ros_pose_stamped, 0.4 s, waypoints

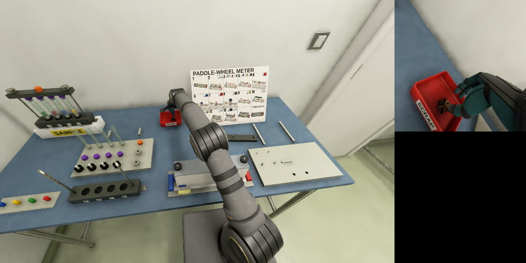R 669 212 63, 7 2 -100, 96 27 7, 24, tips 12 21 105, 20 58 106, 5 58 106. Base. Head -7 47. Camera 19 150 597, 68 -8 -73, -12 -99 0
pose: {position: {x: 0.6693, y: 0.2119, z: 0.0627}, orientation: {x: 0.604, y: 0.796, z: 0.028, w: 0.022}}
gripper: {position: 0.0244}
thumb: {thumb_x: 0.0124, thumb_y: 0.0211, thumb_z: 0.1047}
index: {index_x: 0.0199, index_y: 0.0580, index_z: 0.1058}
middle: {middle_x: 0.0049, middle_y: 0.0581, middle_z: 0.1060}
base: {forward: 0.0000, left: 0.0000, turn_left: 0.000}
head: {pan: -0.119, tilt: 0.822}

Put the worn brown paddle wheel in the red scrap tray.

pose: {position: {x: 0.6588, y: 0.2089, z: 0.1518}, orientation: {x: 0.601, y: 0.799, z: 0.028, w: 0.021}}
gripper: {position: 0.0751}
thumb: {thumb_x: 0.0124, thumb_y: -0.0071, thumb_z: 0.1038}
index: {index_x: 0.0201, index_y: 0.0853, index_z: 0.1049}
middle: {middle_x: 0.0050, middle_y: 0.0863, middle_z: 0.1050}
